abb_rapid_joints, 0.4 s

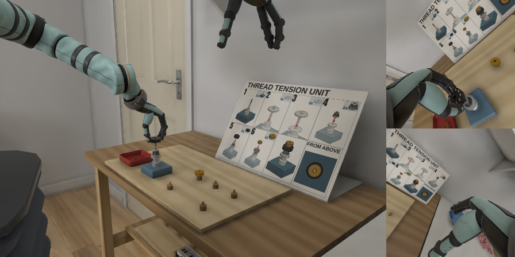R joints 120 32 -99 90 -119 78 -115, 510 37 382, 0 0 -100, 100 0 0, 81, tips 13 -10 103, 18 89 104, 3 89 105. L joints 32 83 -57 114 51 -68 107, 427 416 125, 0 0 -100, -89 -46 0, 30, tips 13 -17 104, 20 -60 106, 6 -60 105. Torso joints 341. Base. Camera 234 -437 367, 33 91 -24, 94 -35 -1
T_ROB_R: MoveAbsJ [120.0,32.0,-98.6,90.3,-119.2,77.8,-114.6], vmax, fine, tool0;
T_ROB_R: g_MoveTo 80.6;
T_ROB_R: Set_thumb [12.6,-10.3,103.3];
T_ROB_R: Set_index [17.8,89.0,104.3];
T_ROB_R: Set_middle [3.4,89.5,105.3];
T_ROB_L: MoveAbsJ [31.8,83.4,-57.0,113.9,50.6,-67.6,106.9], vmax, fine, tool0;
T_ROB_L: g_MoveTo 30.0;
T_ROB_L: Set_thumb [12.9,-17.3,104.3];
T_ROB_L: Set_index [20.1,-59.5,105.5];
T_ROB_L: Set_middle [5.6,-60.1,105.4];
Set_torso [340.8];
Set_base [0.0,0.0,0.0];

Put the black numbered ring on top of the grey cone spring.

T_ROB_L: MoveAbsJ [31.1,82.2,-57.3,112.9,49.2,-67.1,107.1], vmax, fine, tool0;
T_ROB_L: g_MoveTo 15.5;
T_ROB_L: Set_thumb [13.6,-25.3,102.9];
T_ROB_L: Set_index [19.9,-55.1,104.5];
T_ROB_L: Set_middle [5.5,-57.1,104.8];
Set_base [0.2,-0.1,0.0];
